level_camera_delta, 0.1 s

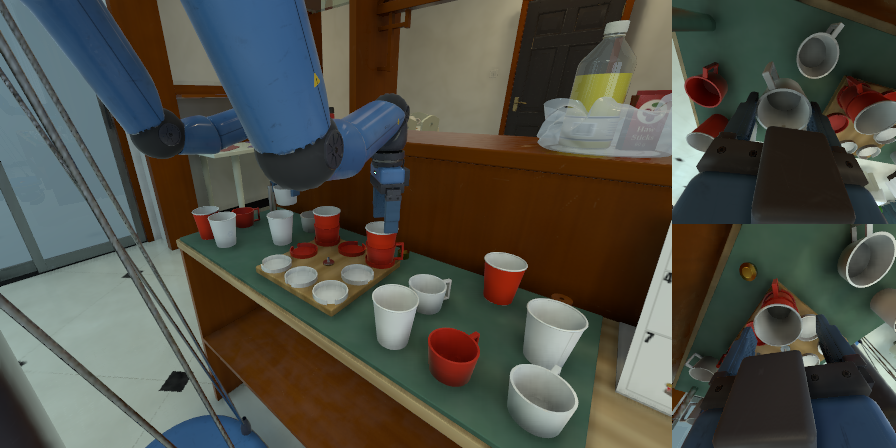R 106 252 631, 1 100 0, 12 0 -99, 86. L -154 246 870, 0 100 1, 78 1 -62, 69. Base. Camera 393, -1 38 92, 100 2 0

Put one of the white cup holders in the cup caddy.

R512499476500479500500 L501499445499454500496
